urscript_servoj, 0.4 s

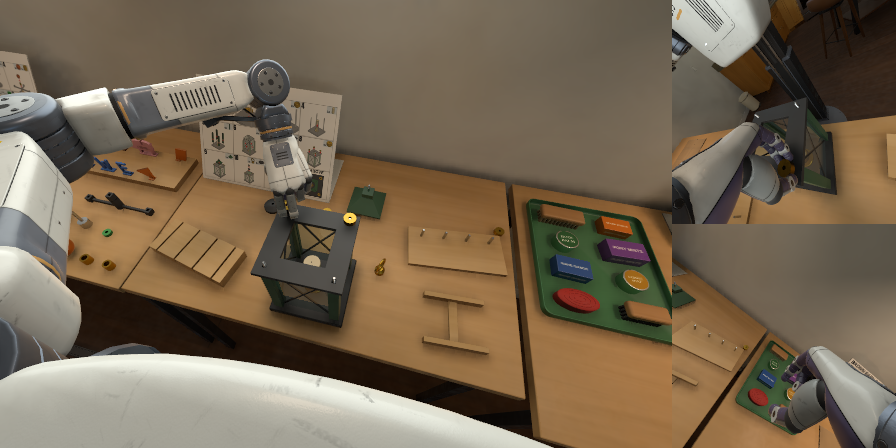R joints 86 101 -77 131 76 -65 35, 416 -407 1107, 0 0 -100, 100 -2 0, 22, tips 15 21 124, 15 73 125, 6 43 74, -10 40 66, -21 40 59. L joints 80 46 -88 90 119 -94 -104, 461 206 985, 0 0 -100, 85 53 0, 18, tips 16 -29 124, 23 -62 125, 6 -64 125, -10 -42 56, -22 -42 51. Torso joints 755. Base. Head 14 55. Camera 120 18 1456, 56 14 -82, 24 -97 0
servoj([1.5013, 1.7572, -1.3423, 2.2788, 1.3279, -1.1371, 0.6107]) # right
rq_move(196) # right
set_thumb([0.015, 0.021, 0.124]) # right
set_index([0.015, 0.073, 0.125]) # right
set_middle([0.006, 0.043, 0.074]) # right
set_ring([-0.010, 0.040, 0.066]) # right
set_little([-0.021, 0.040, 0.059]) # right
servoj([1.3967, 0.8088, -1.5427, 1.5791, 2.0762, -1.6340, -1.8218]) # left
rq_move(206) # left
set_thumb([0.016, -0.029, 0.124]) # left
set_index([0.023, -0.062, 0.125]) # left
set_middle([0.006, -0.064, 0.125]) # left
set_ring([-0.010, -0.042, 0.056]) # left
set_little([-0.022, -0.042, 0.051]) # left
set_torso([0.755])
set_base([0.000, 0.000, 0.0000])
set_head([0.2398, 0.9609])

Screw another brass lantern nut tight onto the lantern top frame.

servoj([1.5047, 1.7572, -1.3376, 2.2825, 1.3313, -1.1431, 0.6130]) # right
set_middle([0.006, 0.044, 0.074]) # right
set_ring([-0.010, 0.040, 0.065]) # right
set_little([-0.021, 0.040, 0.060]) # right
servoj([1.3899, 0.8526, -1.5309, 1.6119, 2.0897, -1.5546, -1.7025]) # left
rq_move(179) # left
set_thumb([0.016, -0.025, 0.124]) # left
set_index([0.024, -0.067, 0.125]) # left
set_middle([0.006, -0.069, 0.125]) # left
set_ring([-0.010, -0.041, 0.056]) # left
set_little([-0.022, -0.041, 0.051]) # left
set_torso([0.754])
set_base([0.000, 0.000, -0.0002])
